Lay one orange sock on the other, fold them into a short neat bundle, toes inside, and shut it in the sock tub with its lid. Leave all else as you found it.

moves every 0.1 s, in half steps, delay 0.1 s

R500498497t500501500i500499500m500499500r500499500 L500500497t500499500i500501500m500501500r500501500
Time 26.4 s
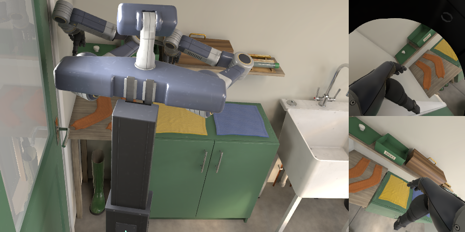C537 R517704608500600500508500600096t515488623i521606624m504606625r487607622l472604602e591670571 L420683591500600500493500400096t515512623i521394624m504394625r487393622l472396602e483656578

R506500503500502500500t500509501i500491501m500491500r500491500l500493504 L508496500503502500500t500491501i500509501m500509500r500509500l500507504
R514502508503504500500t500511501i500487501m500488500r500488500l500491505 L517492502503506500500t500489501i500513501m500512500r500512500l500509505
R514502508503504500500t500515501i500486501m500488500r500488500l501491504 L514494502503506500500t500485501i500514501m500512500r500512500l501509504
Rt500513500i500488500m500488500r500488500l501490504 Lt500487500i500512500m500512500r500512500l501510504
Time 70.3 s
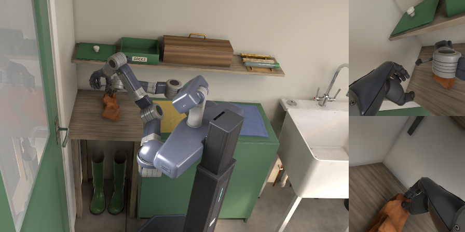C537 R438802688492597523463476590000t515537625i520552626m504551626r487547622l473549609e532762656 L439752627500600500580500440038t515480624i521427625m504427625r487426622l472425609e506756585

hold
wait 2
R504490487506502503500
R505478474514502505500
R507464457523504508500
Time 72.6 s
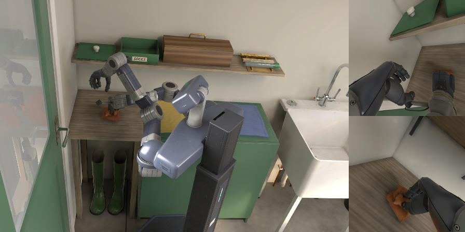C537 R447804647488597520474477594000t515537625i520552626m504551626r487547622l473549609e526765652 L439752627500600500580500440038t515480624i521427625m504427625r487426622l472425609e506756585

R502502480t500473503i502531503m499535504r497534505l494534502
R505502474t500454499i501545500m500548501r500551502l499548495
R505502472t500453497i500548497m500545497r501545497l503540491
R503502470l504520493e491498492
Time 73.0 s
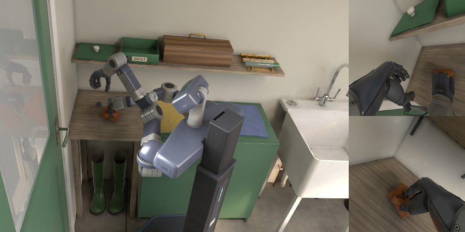C537 R447804643488597520474477594046t515517628i522575630m503580630r485577627l466580612e525765651 L439752627500600500580500440038t515480624i521427625m504427625r487426622l472425609e506756585

R503502470r501512496l504508496e490496490
R505502472r501505498l501507496
R505498472
R503494476497500500500
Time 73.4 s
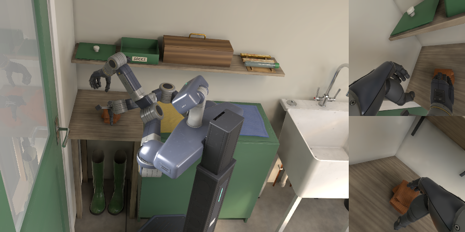C537 R448805637488597520474477594096t515488623i521604625m504606625r487606622l473599605e523765649 L439752627500600500580500440038t515480624i521427625m504427625r487426622l472425609e506756585

R502494486 Le489506500
Le477514501
Le473520499
R499484501494502497500 L497496497
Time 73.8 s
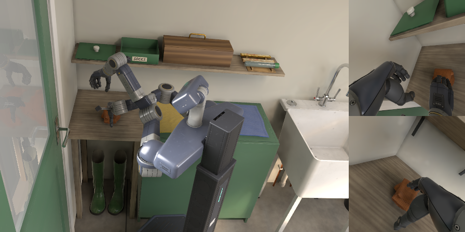C537 R448804634488597519474478594096t515487623i521604625m504606625r488607621l472601604e522765648 L439751627500600500580500440038t515480624i521427625m504427625r487426622l472425609e504757585

R499462507487504496500 L496494496
R497456530477510495500 L487484493
R495464558467520494500 L474474492
R492478575470526494500 L469470492
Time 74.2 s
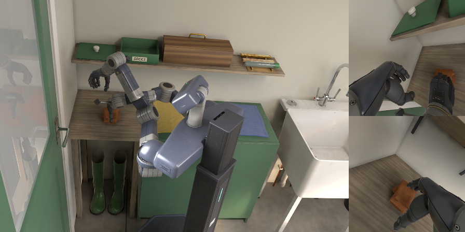C537 R447798637491599509478489597096t515487623i521604625m504606625r488607621l472601604e522763649 L437750626500600500580500440038t515480624i521427625m504427625r487426622l472425609e500757585

R491492580477526492500e497486497 L471474492
R492498564487522493500 L481480494e470484491
R496500543496516496500 L491486495
R499502521500508497500 L497494494
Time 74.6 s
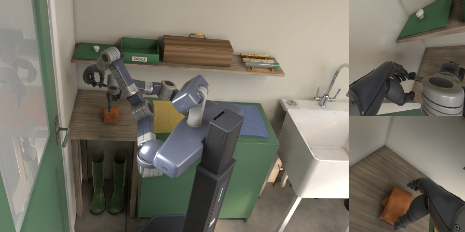C537 R446795653497600492497508600096t515487623i521604625m504606625r488607621l472601604e523760649 L431744625500600500580500440038t515480624i521427625m504427625r487426622l472425609e494751583

hold
hold
hold
R501514493506492500500
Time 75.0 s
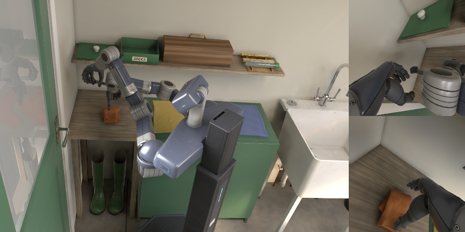C537 R445796656498600491500509600096t515487623i521604625m504606625r488607621l472601604e522760648 L431744625500600500580500440038t515480624i521427625m504427625r487426622l472425609e493751582

R500532489511484497500
R501544490511484497500
R501550490510486498500
R501550493 L501498499
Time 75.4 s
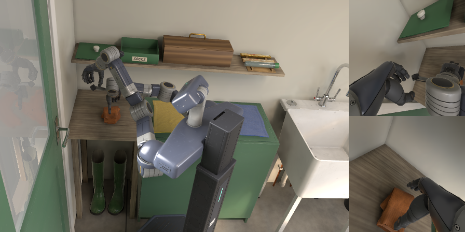C537 R445802654500600497491503600096t515487623i521604625m504606625r488607621l472601604e523764649 L431744625500600500580500440038t515480624i521427625m504427625r487426622l472425609e493751582

R501544496
R503534500e501514501
R501524499
R501512499
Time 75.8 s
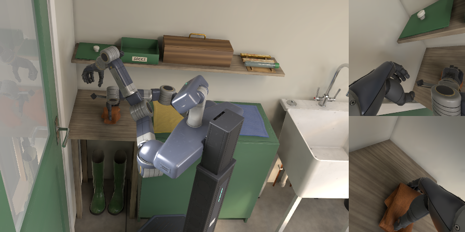C537 R445812654500600500488500599096t515487623i521604625m504606625r488607621l472601604e524769650 L431744625500600500580500439038t515480624i521427625m504427625r487426622l472425609e493751582

hold
Rt501501500
hold
hold
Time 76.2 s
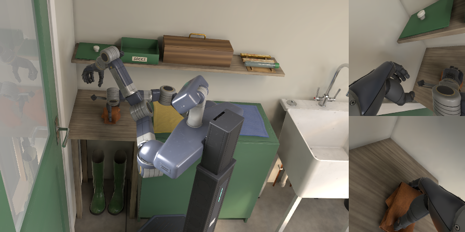C537 R445814654500600499488501599096t515487623i521604625m504606625r488607621l472601604e524770650 L431744625500600500580500440038t515480624i521427625m504427625r487426622l472425609e493751582

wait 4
Rt500502500
hold
hold
hold
Rt501502500
Rt501503501
Rt501504501
Rt501503501
hold
hold
hold
Rt500501500
hold
hold
hold
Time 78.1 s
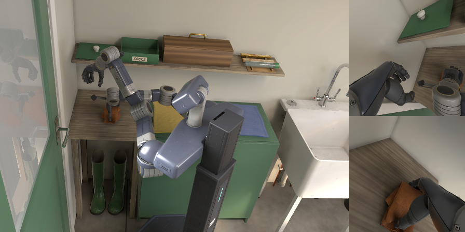C537 R445814654500600499488501599096t516491623i521604625m504606625r488607621l472603603e524770650 L431744625500600500580500440038t515480624i521427625m504427625r487426622l472425609e493751582

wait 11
Rt499501500
hold
hold
hold
hold
hold
hold
hold
Rt500501500
hold
hold
hold
hold
Rt501500500
hold
hold
hold
Rt500501501
Rt500507504i500497501m500496500r500496500l500497502
Rt499519503i500488501m500488500r500488500l500490505
Rt499516501m500488500r500488500
Rt500511499i500490499m500488500r500488500l500490504
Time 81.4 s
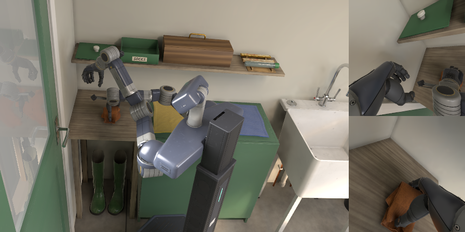C537 R445814654500600499488501599091t515495625i521600626m504602625r488602622l472599605e524770650 L431744625500600500580500440038t515480624i521427625m504427625r487426622l472425609e493751582

Rt500506499i500492499m500488500r500488500l501489502
Rt500512500i500490500m500488500r500488500l501489501
Rt500515500i500487500m500488500r500488500l500488500
Ri500488500m500488500r500488500l500489500
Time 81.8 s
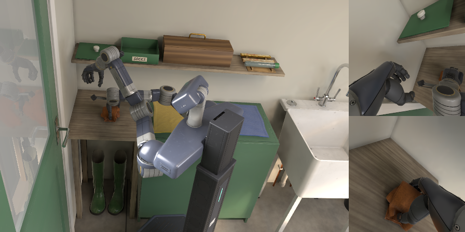C537 R445814654500600499488501599063t515508624i521587625m504586625r488586621l473584609e524770650 L431744625500600500580500440038t515480624i521427625m504427625r487426622l472425609e493751582

Rt501510500i500488500m500488500r500488500l500488500
Rt501509500i500488500m500488500r500488500l500489500
Rt500509500i500488500m500489500r500489500l500495500
Rt500509500i500494500m500495500r500495500l500496500
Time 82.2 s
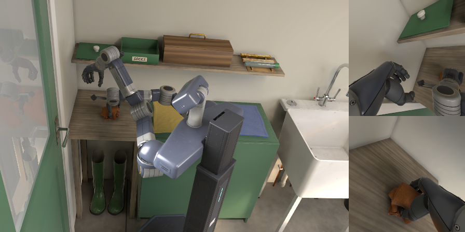C537 R445814654500600499488501599040t515519625i521574626m504574625r488574622l473572609e524770650 L431744625500600500580500440038t515480624i521427625m504427625r487426622l472425609e493751582

Rt500505500i500495500m500495500r500496500
Rt501505499i500496499m500498499r500494500l500494500
Rt501510498i500493499m500496499r500492500l500494500
Rt501511497i500492498m500496499
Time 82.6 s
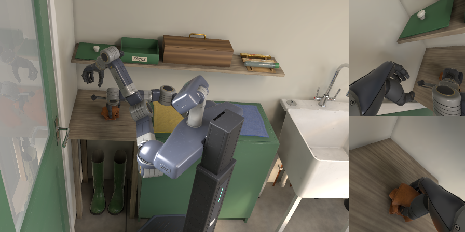C537 R445814654500600500488500599028t514523625i521567626m504566626r488565622l472566609e524770650 L431744625500600500580500440038t515480624i521427625m504427625r487426622l472425609e493751582

Rl500497500
Rt501509498
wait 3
Rr500498500
Rm500498499l500499500
hold
R501498499r500498499
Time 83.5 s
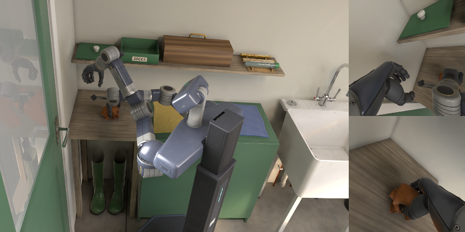C537 R445814654500600500488500599021t514527624i521563625m504563625r488560622l472560609e524770650 L431744625500600500580500440038t515480624i521427625m504427625r487426622l472425609e493751582

R503492497501500501500 L503500494500498500500
R504482496 L504500490501498501500
R507466496499500504500 L507500484503496503500
R508450494499500507500i500495499 L508502477504492504500
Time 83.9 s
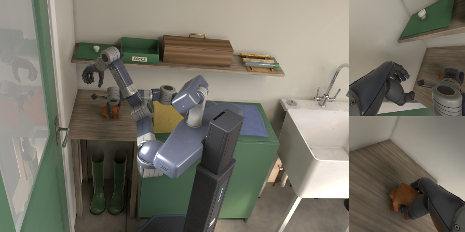C537 R446811654499600500488500599020t515528624i521563625m504563625r487559622l472560609e524769650 L431744624499600501580501441038t515480624i521427625m504427625r487426622l472425609e493752583

R508440494500500506500t501508499 L513502468504490507500
R510438495500500506500e504468504 L517502458505488510500
R507434501500500506500m500498500e509464505 L522504444507482512500e531540510
R506432505500500506500t501507499r500498500l500499500e506468503 L526508428508476515500e550546508
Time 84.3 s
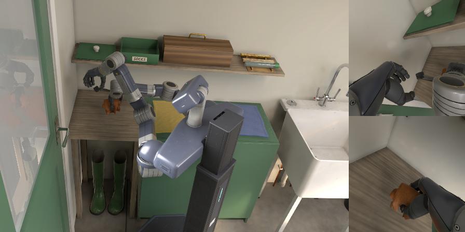C537 R447798653494600499488500599019t515528624i521562625m504563625r487559622l472560609e526764652 L433745616493600505585509448038t515480624i521427625m504427625r487426622l472425609e498758585

R504434507499500504500t501505499i499496499r500497500e506470500 L530510421508474518500e567542508
R503438508499500504500t501504499i500497500e500482497 L530508424508474518500e571534503
R503452508t501503499e500478497 L524506440505478513500e558522502
R502470504500500503500l500499500e503478500 L514504459502486510500e533516500
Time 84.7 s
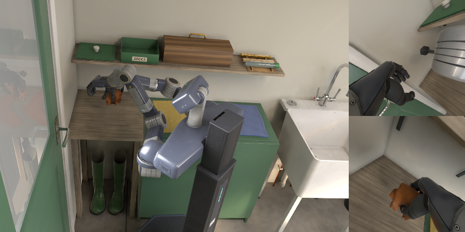C537 R448786655491600499488500599020t515527625i521563626m504563625r487558622l472559609e527758652 L439746602480598509591522464038t515480624i521427625m504427625r488426622l472425609e511767586

R501484501 L505502477
Rt500504499i499497499 L501502493499498501500
Rt500504500 L500500497
Ri500498499
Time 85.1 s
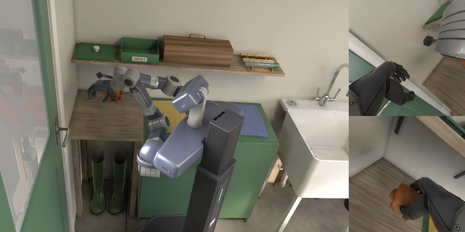C537 R448782656490599498488500599022t515525624i521562626m504562625r487557622l472558609e528754653 L440747597475596508592527470038t515480624i521427625m504427625r487426622l472425609e516770586

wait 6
Rt501507499i499496500
Rt501511498i499494499m500497500
Rr500498499
Rt501511497i500494498r500497499l501499500
Ri500494498m501497499l501498500
Rt501510498
Rl500499500
Rm500497499
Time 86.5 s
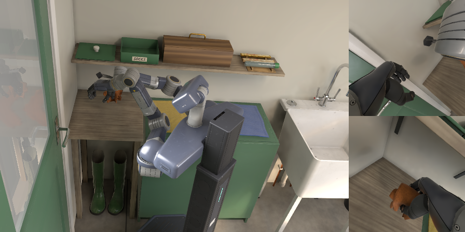C537 R448782656490599499488500599018t515527625i521561626m504561625r487557622l472556609e528755653 L440747597475596508592526470038t515480624i521427625m504427625r487426622l472425609e516770586

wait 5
B501501501
B502502502
B502503503
L500500497 B503504505
B505505506
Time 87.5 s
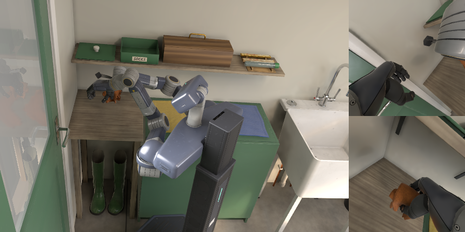C537 R447782655490599498487500599018t515527625i521561626m504561625r487557622l472556609e526755652 L439747596475596508592526471038t515480624i521427625m504427625r487426622l472425609e515770585

B505506507
B505507507
B506507508
B507507509
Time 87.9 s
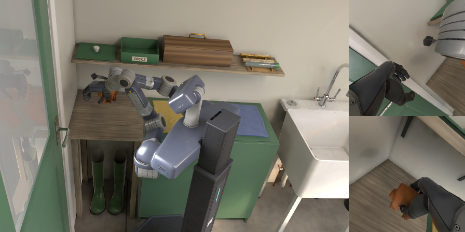C537 R441782652490599498485500599018t515527625i521561626m504561625r487557622l472556609e521755651 L434747593475596507593526473038t515480624i521427625m504427625r487426622l472425609e511770584

B507507509
B507508508
B506508508
B506507508
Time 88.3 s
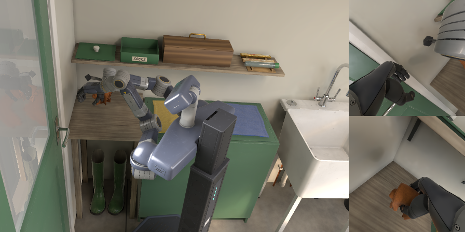C537 R434782648490599498483500598018t515527625i521561626m504561625r487557622l472556609e513755649 L429747589474596506593526475038t515480624i521427625m504427625r487426622l472425609e505770582

B505506508
B505505507
B504504505
B503504504
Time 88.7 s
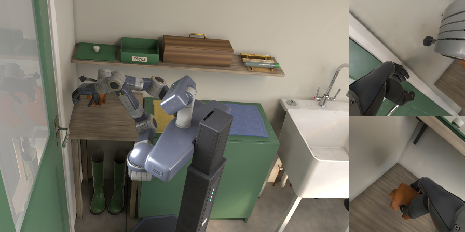C537 R427782644490599498480500598018t515527625i521561626m504561625r487557622l472556609e507754647 L424747585474596506594526478038t515480624i521427625m504427625r487426622l472425609e500770580

B502503503
hold
B501501501
B502502502
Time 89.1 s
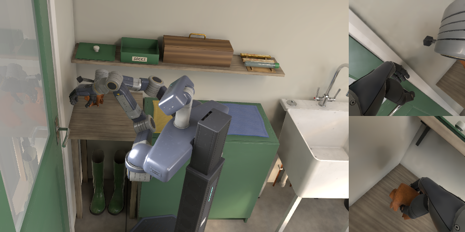C537 R425782642490599498479500598018t515527625i521561626m504561625r487557622l472556609e505754646 L422747583474596506594526478038t515480624i521427625m504427625r487426622l472425609e499770579

B502502502
hold
hold
hold
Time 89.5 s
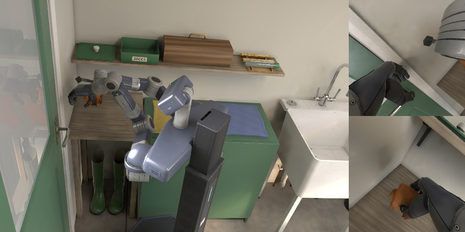C537 R423782642490599498479500598018t515527625i521561626m504561625r487557622l472556609e503755646 L421747582474596506594526479038t515480624i521427625m504427625r487426622l472425609e497770578

hold
hold
hold
L500498497
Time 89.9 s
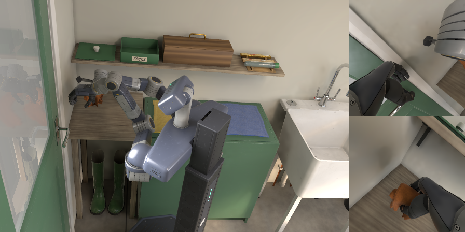C537 R424782642490599498479500598018t515527625i521561626m504561625r487557622l472556609e503755646 L421747582474596506594526479038t515480624i521427625m504427625r487426622l472425609e498770578

R503492497e499494499 L503492497e497494500
R503482497e499486499 L503484497e499486499
R501474499e499476499 L503476497e500476500
R500468497e499470499 L500468497e499468499
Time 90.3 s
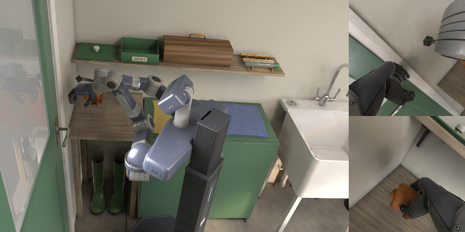C537 R424780642490599498479500598018t515528625i521561626m504561625r487557622l472556609e504753646 L421745582474596506594526479038t515480624i521427625m504427625r487426622l472425609e497768578

R501460499e499462499 L500460497e497462500
R503452497e497458497 L501452499e494456500
R501448499e497456497 L503448497e494452500
R500450497e497456497 L501452496e497454500
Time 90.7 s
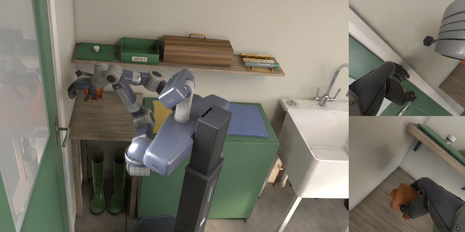C537 R424771642490599498479500598018t515528625i521561626m504561625r487557622l472556609e504745646 L421737583474596506594526479038t515480624i521427625m504427625r487426622l472425609e497759578

R501454496e499458499 L501456496e499456499
R503454497e499458499 L501456499e497456500
R501458499e499460499 L501458499e497460500
R501460499e499460499 L501460499e497460500
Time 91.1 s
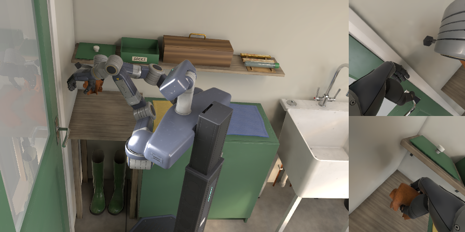C537 R424761642490599498479500598018t515528625i521561626m504561625r487557622l472556609e503735645 L421726582474596506594526479038t515480624i521427625m504427625r487426622l472425609e497749578

R500460497e499462499 L501460496e499462499
R501458499e499460499 L501458496e500460500
R503460497e499462499 L501460499e497462500
R503460497e499464499 L501462499e497464500
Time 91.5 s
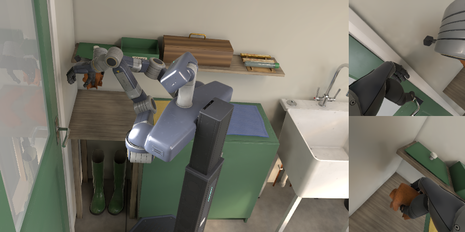C537 R424752642490599498479500598018t515528625i521561626m504561625r487557622l472556609e503725645 L421717582474596506594526479038t515480624i521427625m504427625r487426622l472425609e497740578

R500460497e497464497 L503462497e497464500
R500462497e499464499 L501462496e499464499
R503462497e499464499 L500464497e499464499
R503466497e499468499 L501466499e500468500
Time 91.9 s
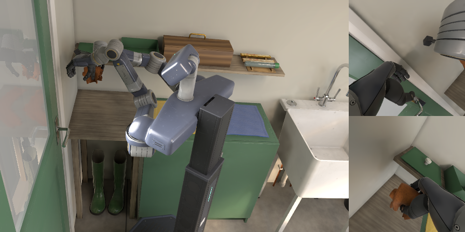C537 R424744642490599498479500598018t515528625i521561626m504561625r487557622l472556609e503717645 L421710582474596506594526479038t515480624i521427625m504427625r487426622l472425609e497732578

R501466499e499468499 L503466497e497468500
R501464499e499466499 L503464497e497466500
R501466496e499468499 L501468496e499468499
R501464496e499466499 L501466496e497466500
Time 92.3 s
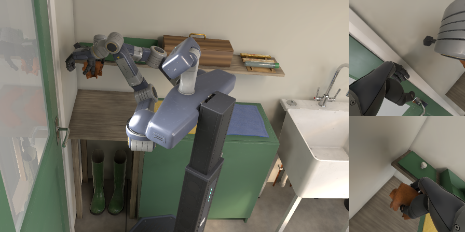C537 R424736642490599498479500598018t515528625i521561626m504561625r487557622l472556609e503709645 L421701582474596506594526479038t515480624i521427625m504427625r487426622l472425609e497724578

R501462499e499464499 L500462497e497464500
R501464499e499466499 L501462499e497464500
R503464497e499468499 L503464497e497466500
R503464497e499468499 L503466497e497468500
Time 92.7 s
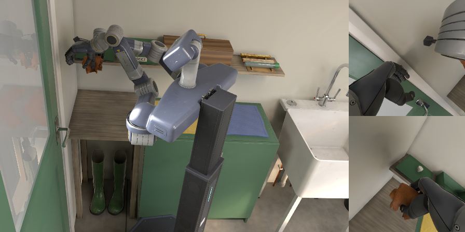C537 R424729642490599498479500598018t515528625i521561626m504561625r487557622l472556609e503702645 L421694582474596506594526479038t515480624i521427625m504427625r487426622l472425609e497716578

R500466497e499468499 L501468496e497468500
R500464497e499466499 L501466496e499466499
R501460496e499464499 L500460497e499462499
R503462497e499464499 L501462499e500464500
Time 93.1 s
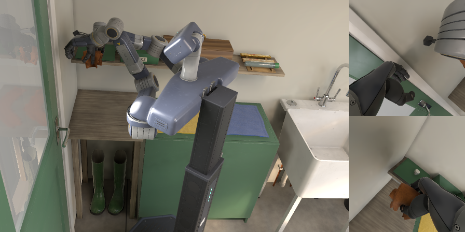C537 R424720642490599498479500598018t515528625i521561626m504561625r487557622l472556609e503694645 L421686582474596506594526479038t515480624i521427625m504427625r487426622l472425609e497709578

R503470497e500468500 L503470497e500470500
R503478497e499474501 L503478497e500478500
R501486499e497488500 L500488497
Re499496499 L500496497
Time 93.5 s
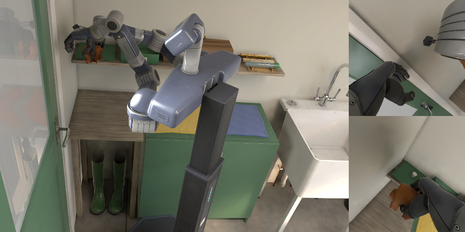C537 R424714642490599498479500598018t515528625i521561626m504561625r487557622l472556609e504687646 L421680582474596506594526479038t515480624i521427625m504427625r487426622l472425609e498702578

hold
hold
hold
hold
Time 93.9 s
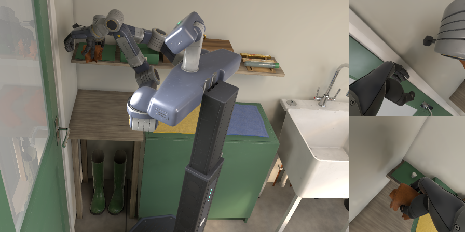C537 R424713642490599498479500598018t515528625i521561626m504561625r487557622l472556609e504686646 L421679583474596506594526479038t515480624i521427625m504427625r487426622l472425609e497702578

R511498505
R523498519
R541496538500500497500 L503498497
R555496555501498496500
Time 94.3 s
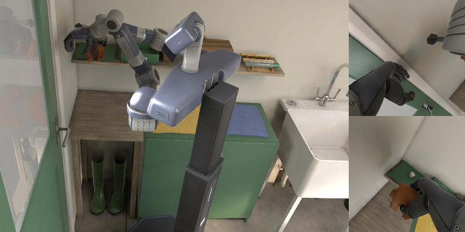C537 R427713645490599498479500598018t515527625i521561626m504560625r487556622l472556609e506687648 L421679582474596506594526479038t515480624i521427625m504427625r487426622l472425609e497701578

R564496563e562502545
R567496566500500497500e569500543
R567496566501500496500
R567496566501498496500
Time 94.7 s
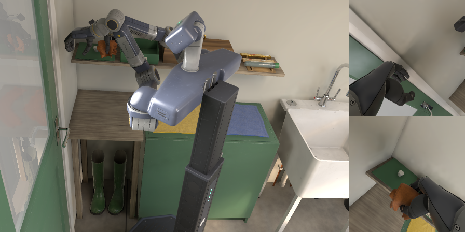C537 R439713658492600498478500598018t515528625i521561626m504561625r487556622l472556609e519687658 L421679583474596506594526479038t515480624i521427625m504427625r487426622l472425609e498701578

R567496566501498496500
R564496566501500496500e564502522
R564496566501500496500e563500518
R566494564501498496500e566504515
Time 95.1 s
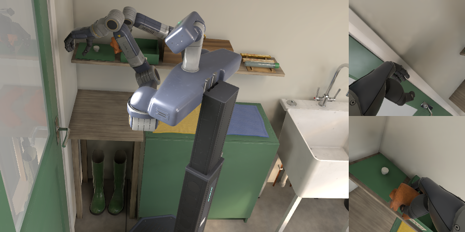C537 R456713676496600499477500597018t515528625i521561626m504561625r487556622l472556609e535689664 L421679583474596506594526479038t515480624i521427625m504427625r487426622l472425609e498701578

R566494564501498496500e561506511
R566496564e561506508
R563496562503500497500
R558498555
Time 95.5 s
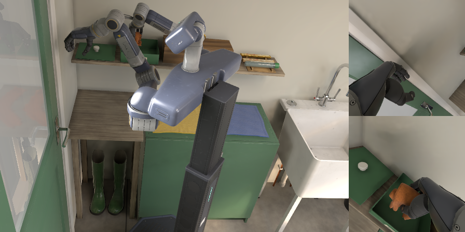C537 R470712691498600499476500597018t515528625i521561626m504561625r487556622l472556609e549690667 L421679583474596506594526479038t515480624i521427625m504427625r487426622l472425609e497701578

R542500540501500499500
R526500525
R512498508501500499500
hold
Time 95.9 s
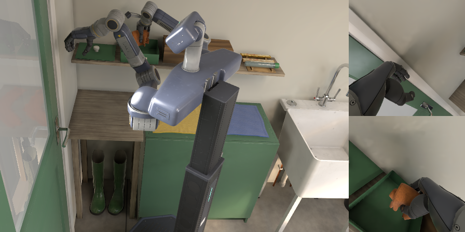C537 R479712700499600500476500597018t515528625i521561626m504561625r487556622l472556609e557692667 L421679583474596506594526479038t515480624i521427625m504427625r487426622l472425609e497701578

hold
hold
R503510497
R504526496
